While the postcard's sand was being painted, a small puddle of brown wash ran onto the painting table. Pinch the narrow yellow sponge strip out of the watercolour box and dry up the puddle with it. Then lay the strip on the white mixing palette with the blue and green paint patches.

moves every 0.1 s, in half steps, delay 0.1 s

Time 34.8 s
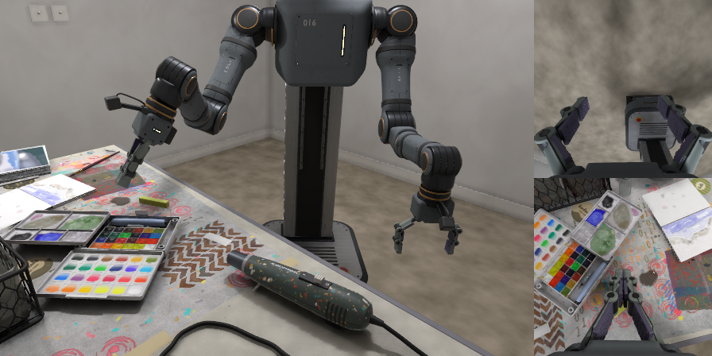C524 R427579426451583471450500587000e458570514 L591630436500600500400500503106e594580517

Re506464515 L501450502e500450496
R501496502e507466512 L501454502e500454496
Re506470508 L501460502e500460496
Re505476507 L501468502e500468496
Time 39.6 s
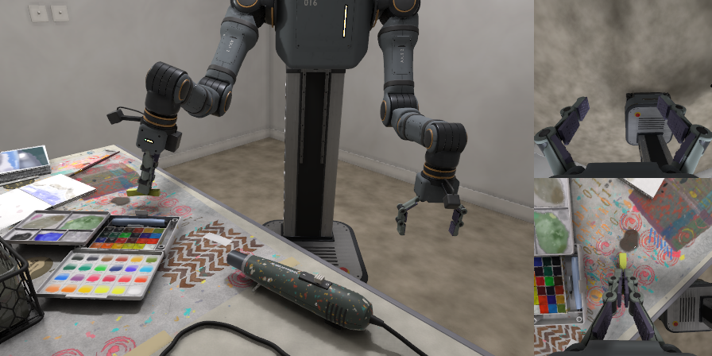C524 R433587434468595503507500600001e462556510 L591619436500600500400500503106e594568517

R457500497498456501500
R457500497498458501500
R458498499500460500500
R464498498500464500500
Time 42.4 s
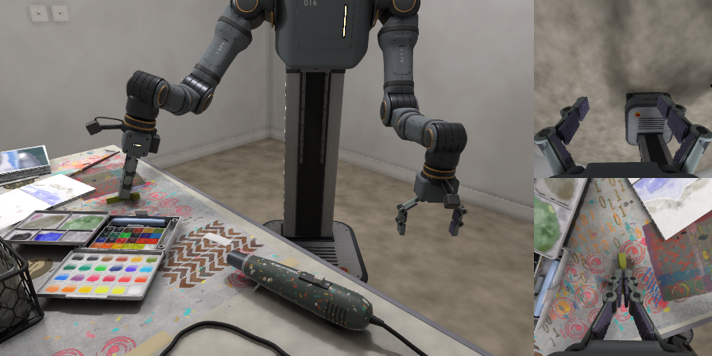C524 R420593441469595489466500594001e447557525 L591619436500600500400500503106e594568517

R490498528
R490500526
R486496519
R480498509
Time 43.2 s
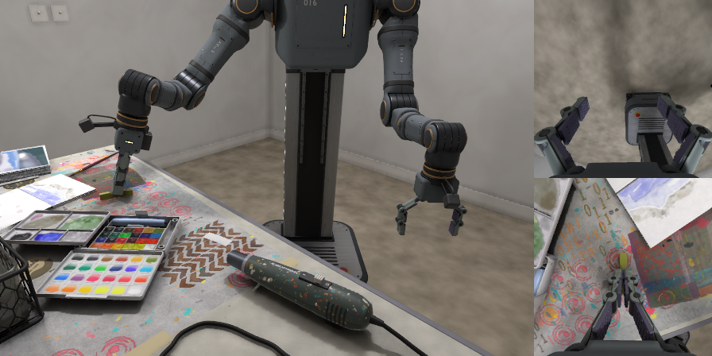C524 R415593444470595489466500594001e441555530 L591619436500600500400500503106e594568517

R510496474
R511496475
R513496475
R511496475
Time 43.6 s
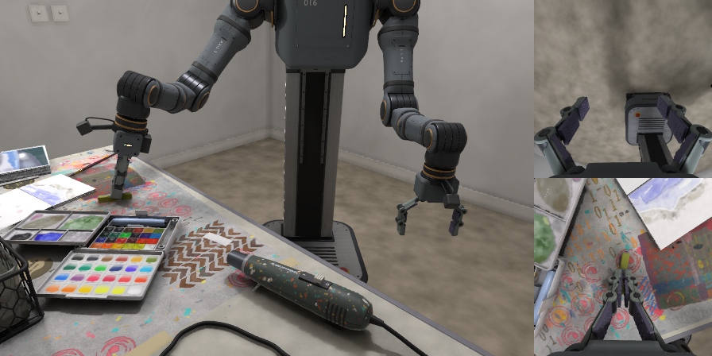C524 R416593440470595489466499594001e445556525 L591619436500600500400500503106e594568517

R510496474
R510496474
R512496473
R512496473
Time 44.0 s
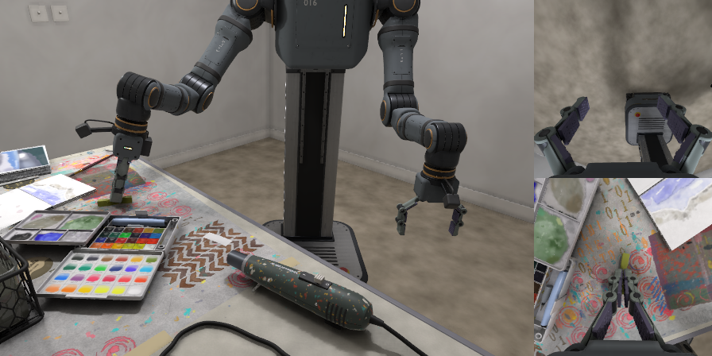C524 R418593435470595489466500594001e448555520 L591619436500600500400500503106e594568517

R511498475
R507498482
hold
hold
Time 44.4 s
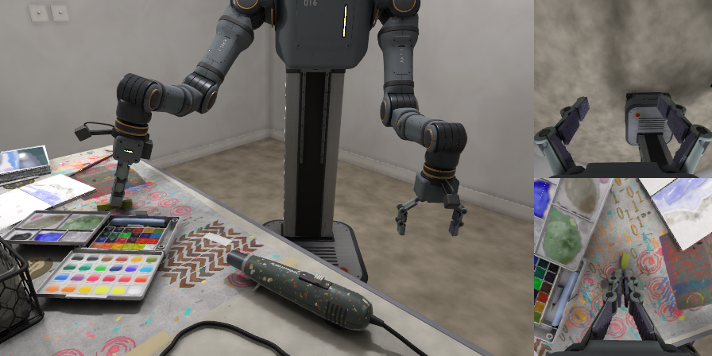C524 R419593431470595489466500594001e452555516 L591619436500600500400500503106e594568517

hold
R501482502
R503464501498498501500
R501442497498496501500
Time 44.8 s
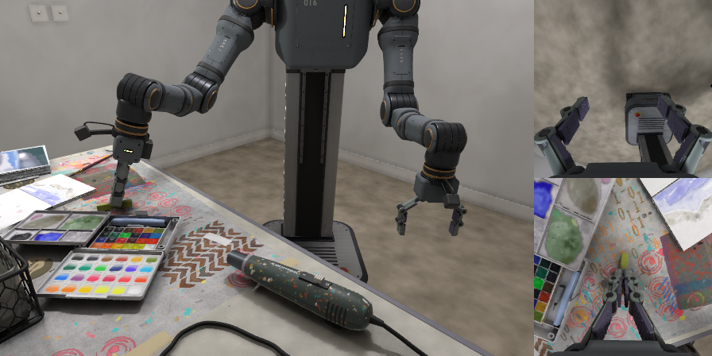C524 R419592431469595489466500594001e452554516 L591619436500600500400500503106e594568517

R500430491500494500500
R496430471500490500500
R490438448500484500500
R485462421498478501500
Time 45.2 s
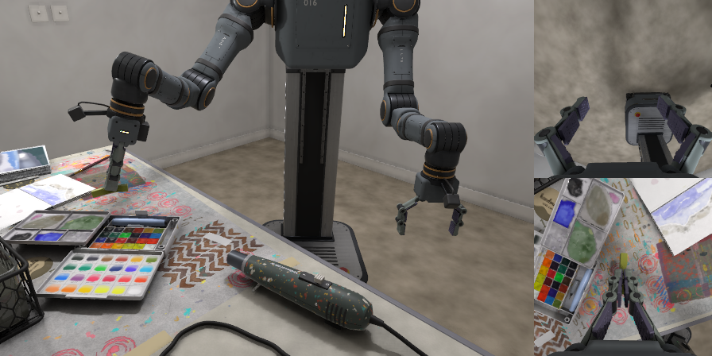C524 R419581428470595487462500592001e451552513 L591619436500600500400500503106e594568517

R482482405499472503500 L500498500
R482502405499472503500
R485512417497476503500
R491522445497484503500
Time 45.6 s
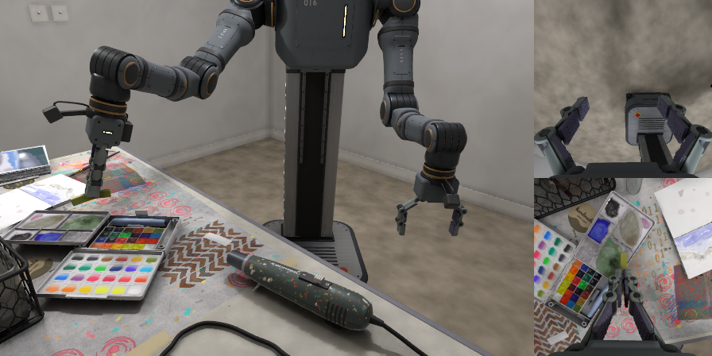C524 R415579413472595484449500586001e454541500 L591619436500600500400500503106e593568517

R498526470
R500528491
R502526499498498501500
R503518501
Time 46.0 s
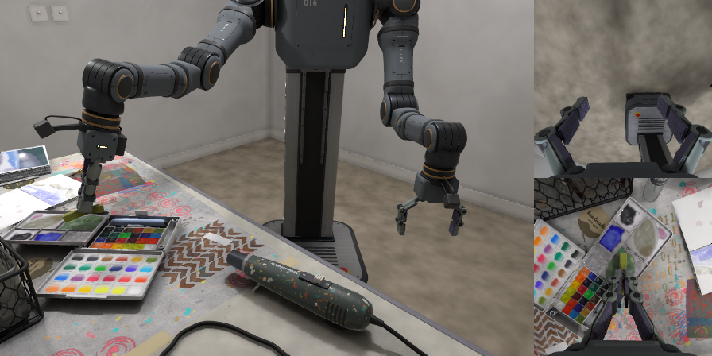C524 R415583407472594481444500583001e457535495 L591619436500600500400500503106e593568517

hold
hold
hold
hold
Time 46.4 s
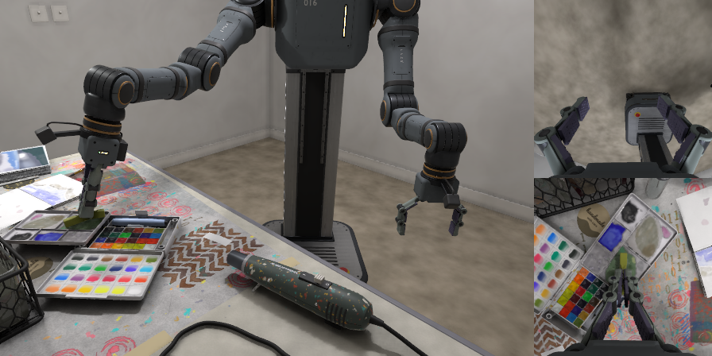C524 R415585407472594481444500583001e457535495 L591619436500600500400500503106e594568517

hold
hold
hold
hold
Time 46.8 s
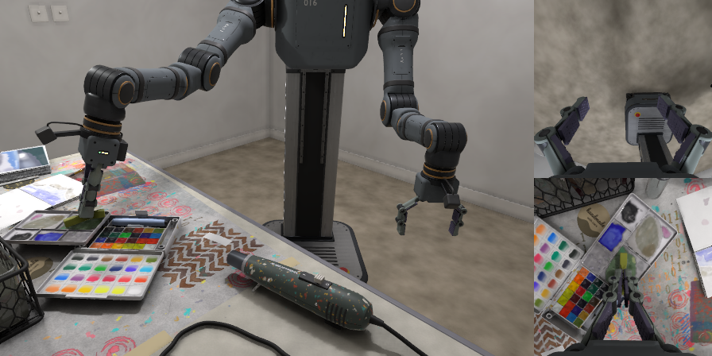C524 R415585407472594481444500583001e457535495 L591619436500600500400500503106e594568517

hold
hold
hold
hold
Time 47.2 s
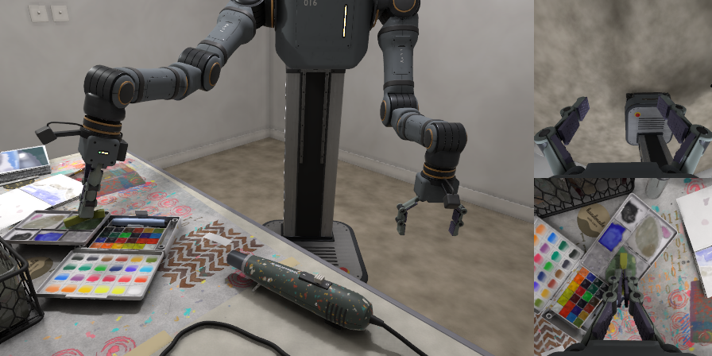C524 R415585407472594481444500583001e457535495 L591619436500600500400500503106e594568517

hold
hold
hold
hold
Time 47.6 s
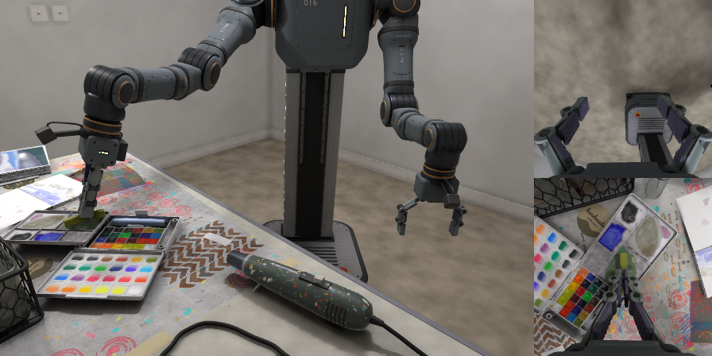C524 R415585407472594481444500583001e457535495 L591619436500600500400500503106e594568517

R502498504500500500525
hold
hold
hold
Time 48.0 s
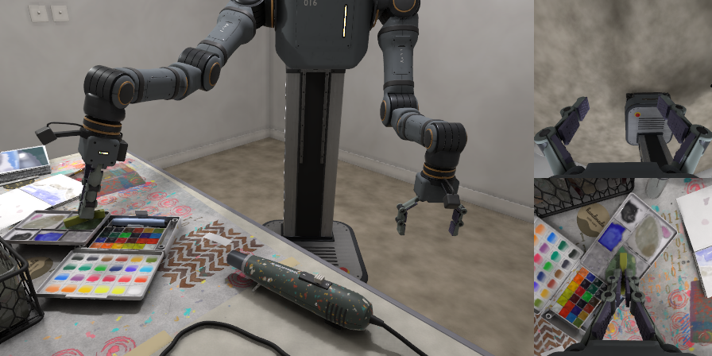C524 R415586407472594481444500583007e457535495 L591619436500600500400500503106e594568517

hold
hold
R502494504
R502484504
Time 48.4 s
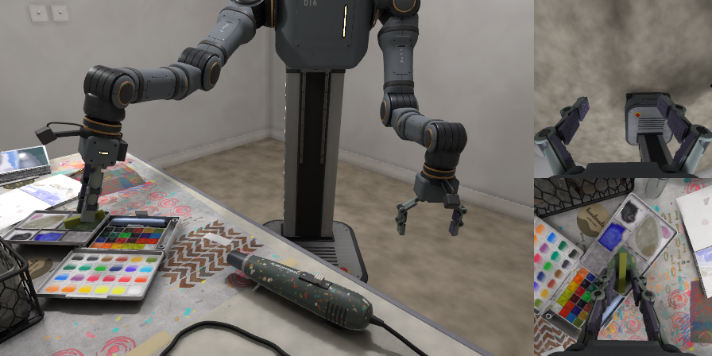C524 R415586407472594481444500583026e457535495 L591619436500600500400500503106e594568517

R502472505
R506456508
R515444513
R527430521
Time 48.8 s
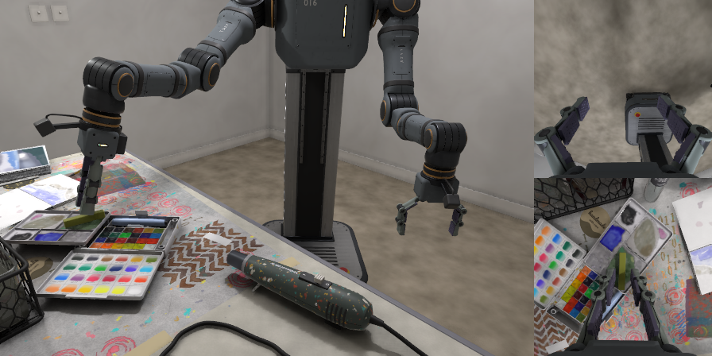C524 R415581407472594481444500583026e457535495 L591619436500600500400500503106e593568517

R537420525
R541416530
R541418530500500500500
R535434524
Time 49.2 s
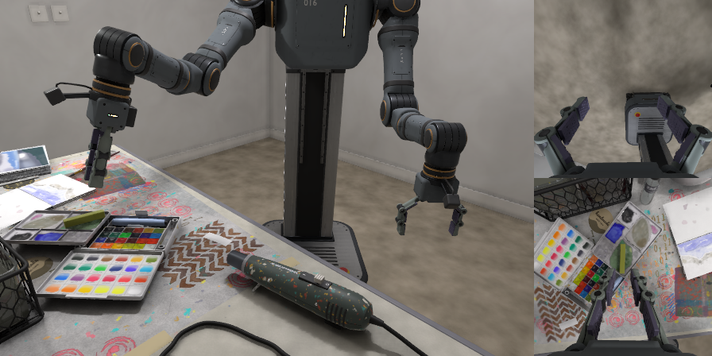C524 R421568411472594480444500583026e456539498 L591619436500600500400500503106e593568517

R525452517
R516472511
hold
hold
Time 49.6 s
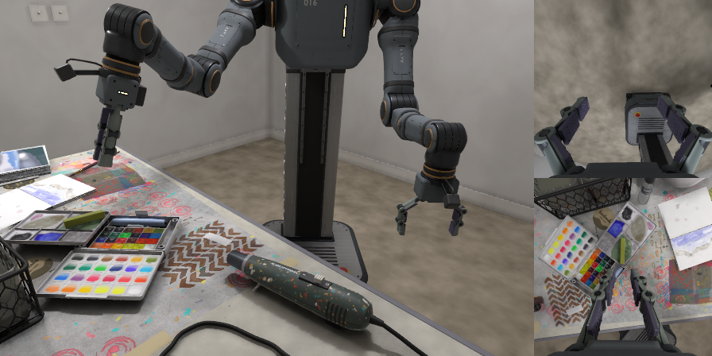C524 R424561414472594480444500583026e457540498 L591619436500600500400500503106e593568517

hold
hold
hold
hold
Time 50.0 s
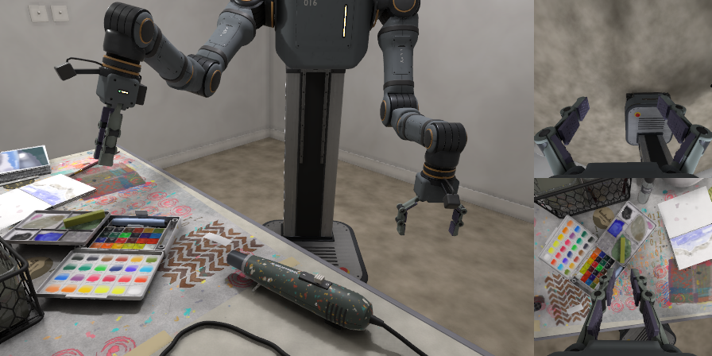C524 R425561414472594481444500583026e457540498 L591619436500600500400500503106e593568517

hold
hold
hold
hold
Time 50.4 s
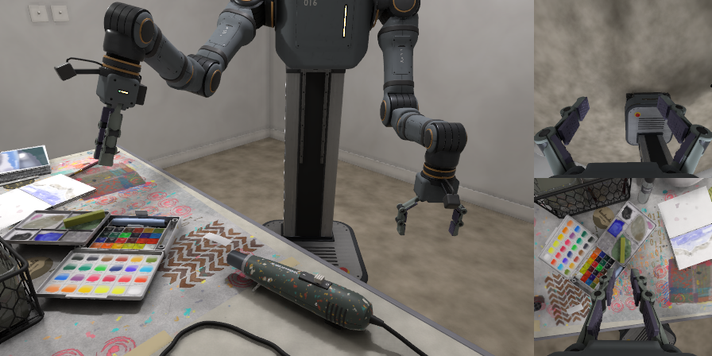C524 R425561414472594481444500583026e457540498 L591619436500600500400500503106e593568517

hold
hold
hold
hold
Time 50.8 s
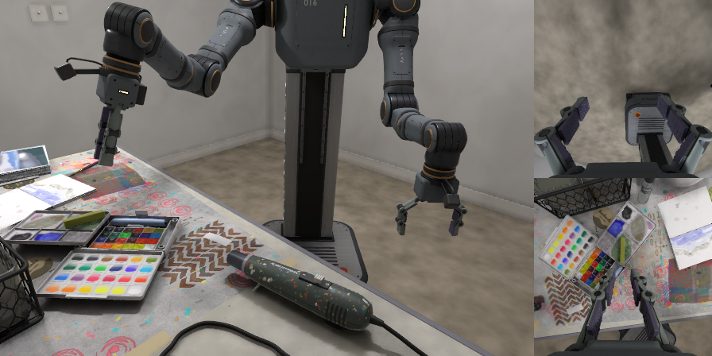C524 R425561414472594481444500583026e457540498 L591619436500600500400500503106e593568517

hold
hold
hold
hold
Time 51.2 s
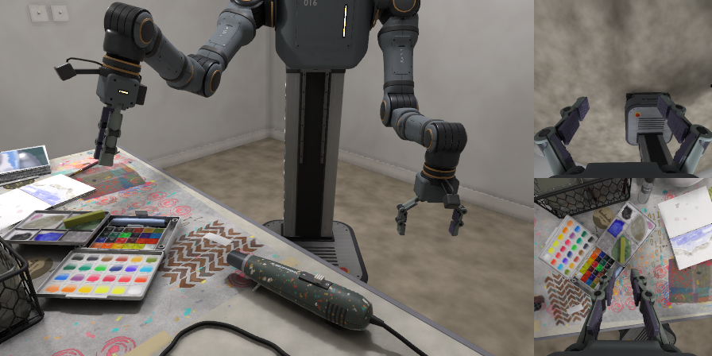C524 R425561414472594481444500583026e457540498 L591619436500600500400500503106e593568517

done
